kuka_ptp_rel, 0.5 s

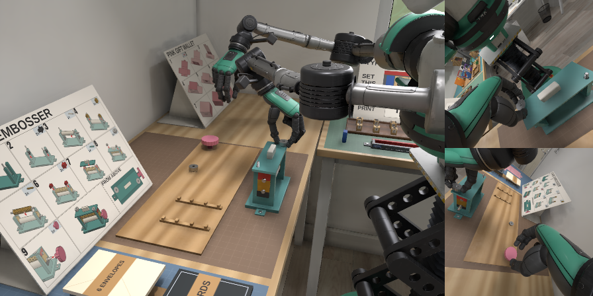R joints 69 66 -44 86 103 -78 -47, 552 -340 913, 0 1 -100, 50 87 1, 28, tips 15 25 124, 23 69 126, 6 68 126, -10 40 66, -21 39 60. L joints 98 -16 -92 52 118 -111 -126, 393 -133 864, -1 0 -100, 94 -33 -1, 16, tips 16 -30 124, 24 -62 125, 5 -60 124, -10 -44 56, -22 -42 51. Torso joints 181. Base. Camera 459 859 1295, 9 -90 -42, -99 -10 1

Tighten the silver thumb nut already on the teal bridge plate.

R: PTP_REL {A1 0.07, A2 -0.18, A3 -0.07, A4 -0.12, A5 -0.13, A6 -0.03, A7 0.04}
R: GRIP(28.3)
L: PTP_REL {A1 -2.19, A2 8.49, A3 3.23, A4 8.75, A5 2.43, A6 10.93, A7 20.89}
L: GRIP(24.0)
L: SET_thumb({thumb_x 3.2, thumb_y 14.2, thumb_z 2.9})
L: SET_index({index_x 0.3, index_y -10.0, index_z 1.3})
L: SET_middle({middle_x -0.1, middle_y -6.8, middle_z 0.8})
